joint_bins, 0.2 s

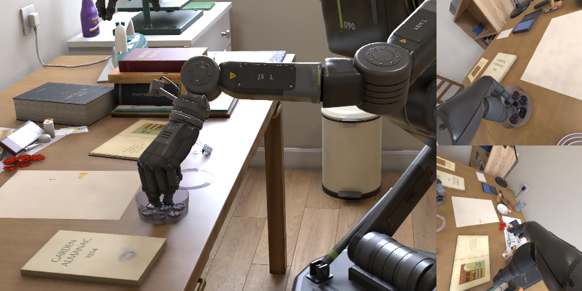R joints 103 49 -60 103 70 -98 47, 547 -236 1038, 0 0 -100, 100 0 0, 96, tips 15 -12 123, 21 106 124, 4 106 125, -13 107 122, -28 104 102. L joints 82 20 -72 64 38 -73 60, 707 143 776, 0 0 -100, -97 -25 0, 0, tips 15 -37 125, 17 -56 126, 6 -44 64, -10 -41 57, -22 -41 52. Torso joints 180. Camera 1223 1179 1306, -49 -80 -35, -84 54 -6

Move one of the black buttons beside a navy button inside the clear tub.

128 128 128 128 128 128 128 255 128 128 128 128 128 128 128 128 128 128 128 128 128 128 128 130 129 129 131 128 123 130 0 128 131 129 127 125 129 128 127 129 128 127 129 129 128 129 128
